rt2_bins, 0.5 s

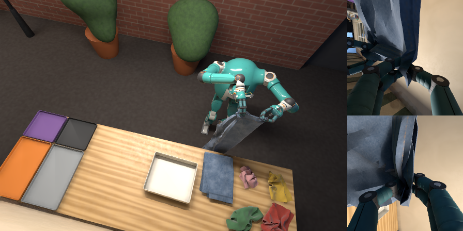R 602 -69 1417, 88 24 -41, 43 -1 91, 2, tips 0 -11 145, 12 8 148, -12 8 148. L 606 75 1418, 69 -72 -6, 72 69 -5, 0, tips 0 7 144, 12 -8 146, -12 -5 146. Base. Camera 1307 -435 2483, -48 -6 -87, -21 98 5

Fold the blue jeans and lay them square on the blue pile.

0 128 128 128 128 128 128 255 128 128 128 128 128 128 128 128 128 128 128 128 128 128 128 255 128 128 128 128 128 128 128 128 128 228 127 128
